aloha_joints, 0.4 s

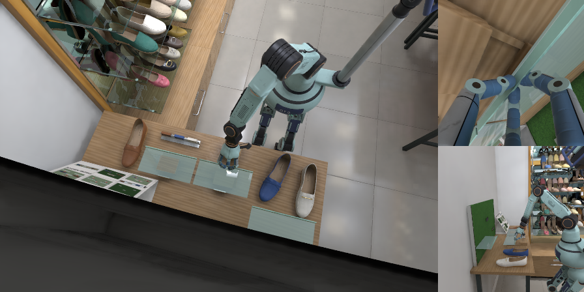R joints 34 34 116 82 17 -111, 446 -248 57, 41 0 -91, 91 -1 41, 8, tips 0 -1 143, 11 13 144, -13 13 145. Torso joints 280. Base. Camera 797 -191 1291, -33 -9 -94, -24 97 -1
[0.589, 0.589, 2.033, 1.437, 0.297, -1.932, 0.06, 0.000, -0.001, 0.143, 0.011, 0.013, 0.144, -0.013, 0.013, 0.145, 0.280, 0.000, 0.000, 0.000]

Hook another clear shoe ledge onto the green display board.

[0.564, 0.440, 2.027, 1.026, 0.332, -1.488, 0.00, 0.000, 0.017, 0.131, 0.001, -0.002, 0.135, -0.001, -0.003, 0.135, 0.280, 0.000, 0.000, 0.000]
